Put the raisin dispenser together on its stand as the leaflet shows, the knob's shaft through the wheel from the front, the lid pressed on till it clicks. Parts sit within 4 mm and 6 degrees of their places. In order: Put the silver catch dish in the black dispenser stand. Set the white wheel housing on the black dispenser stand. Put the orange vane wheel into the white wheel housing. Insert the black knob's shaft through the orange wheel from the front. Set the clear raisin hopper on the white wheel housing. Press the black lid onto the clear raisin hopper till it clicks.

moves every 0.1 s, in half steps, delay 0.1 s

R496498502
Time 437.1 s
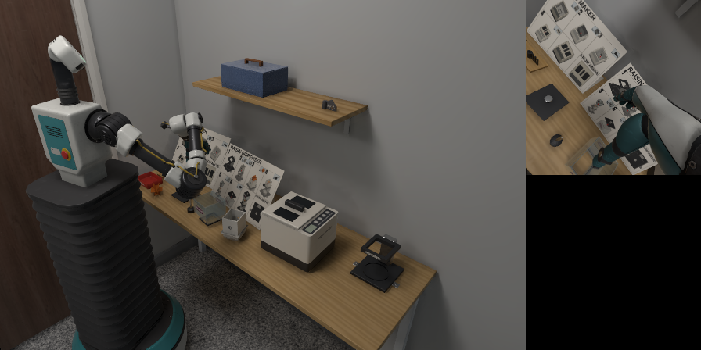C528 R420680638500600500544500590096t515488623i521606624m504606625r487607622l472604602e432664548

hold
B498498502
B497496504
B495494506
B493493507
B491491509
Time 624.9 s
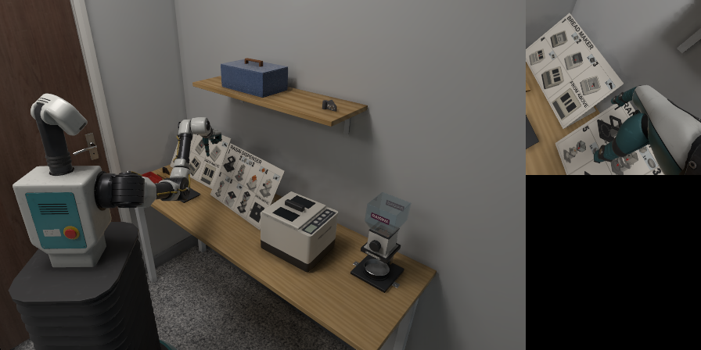C528 R431686668504598520521479596090t515494625i523597627m506602625r490540566l479539559e406689570

R427590508t500503500i501495499m500490500
R427592508t500500499m500496500r500500501l500500501
R427590508t500502499i500492499m500495500
R427590508t500503500i500499499m500495500
R427590508t500508500i500496500m500493500
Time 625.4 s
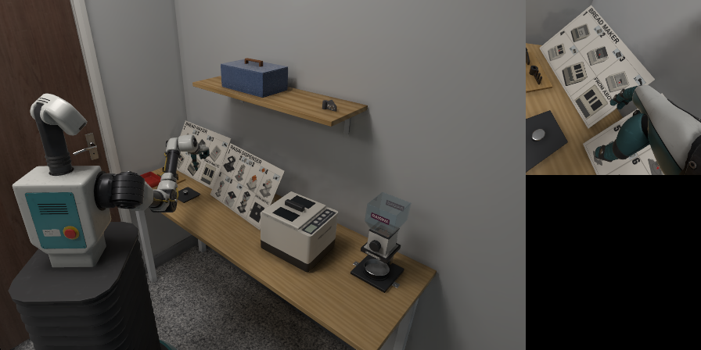C528 R416706670504598520521479596077t515500624i524591626m506594625r490540566l478539560e396697566

R428592510t500512500i500496500r500500499l500500499
R428588510t500503500m500496500r500499500
R429584508t500503500i500491500m500495500r500499500l501500500
R438570504t500503500i500495500m500495500r500500501
R449556503t500503500i500496500m500495500
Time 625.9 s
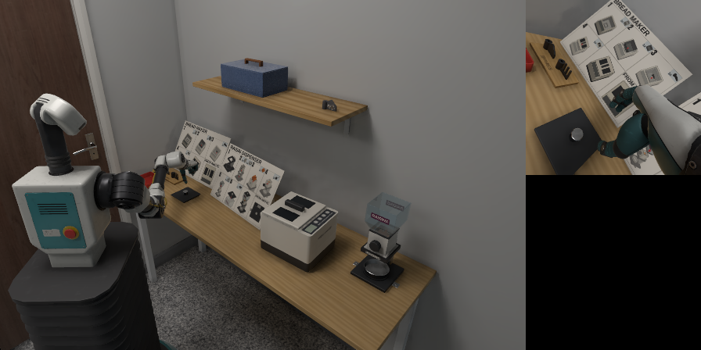C528 R398730673504598520521479596060t515509625i524583626m506585626r490540566l479539559e383701562

R468534501t500504500i500496500m500495500
R482516499t500504500m500495500
Rm500497500
R499496498t500507499i500496499m500496499r500500499l500500499
Rt499500500i500499500m500499500l499500500
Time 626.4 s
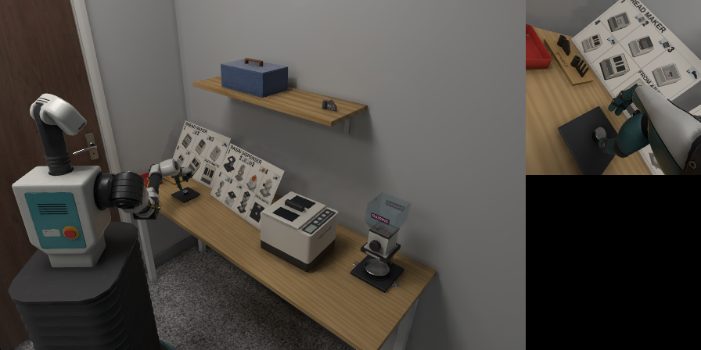C528 R392737674504598520521479596048t515515625i524578626m506578626r490540567l479539560e381701561

Rt499500500i500501500m500501500l499500500
Rt500498500l500500501
R502506495500502500500i500501500m500501500l501500500
R505526491
R507544490
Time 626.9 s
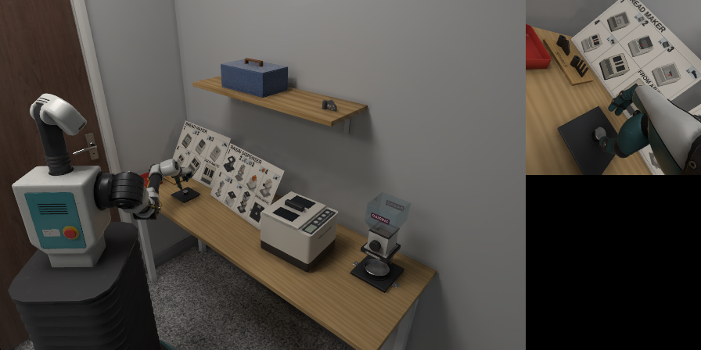C528 R392739673504598520521479595047t515516624i524578626m506578625r490540566l479539560e381702561

R507546490
R504540494
R499536494
R498524496t500511500i500489500m500489500
R498512496t500505500i500497500m500498500
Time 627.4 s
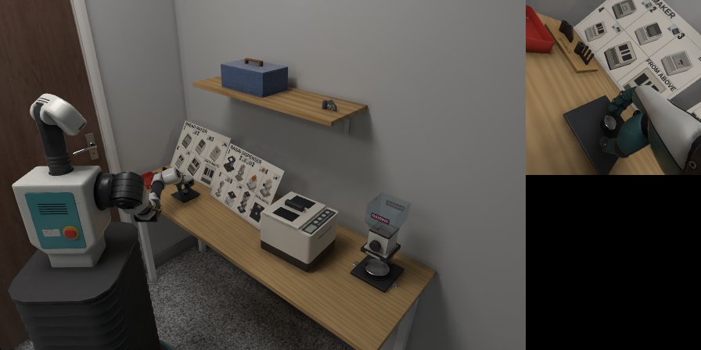C528 R394749672504598520521479595044t515517624i524575626m506576625r490540566l479539560e382703559

Rt501512499i499494499m500495499r500501498l500500498
Rt501517496i499492498m500493497r500500497
Rt501519496i499491498m500491497r500500497l501500497
Rt501515496i499491498m500491498r500500497
Ri499492498m500492498r500500497l501501497
